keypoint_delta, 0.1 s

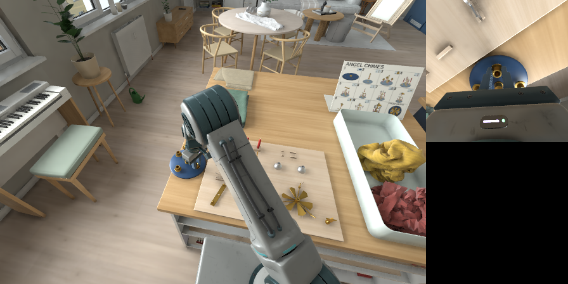R -77 731 516, 0 100 0, -64 0 -77, 20. Base. Head 10 48. Camera 782, 0 74 67, 100 0 0

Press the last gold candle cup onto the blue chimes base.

R501505500487500485512500515
